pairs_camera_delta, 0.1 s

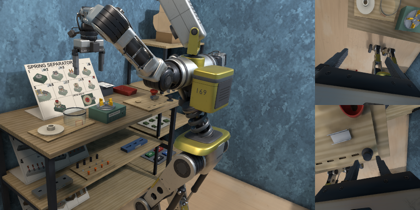R 90 -99 1790, -8 94 33, 63 -21 75, 49. L -275 -142 1075, -8 94 33, 61 -21 76, 110. Base. Camera 573, 8 -94 -33

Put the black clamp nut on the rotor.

R: position x=-1 y=+15 z=+5 rotation rx=-0.5 ry=+5.9 rz=+2.1 grip=-6 | base forward=+0 left=+0 turn_left=+0.0
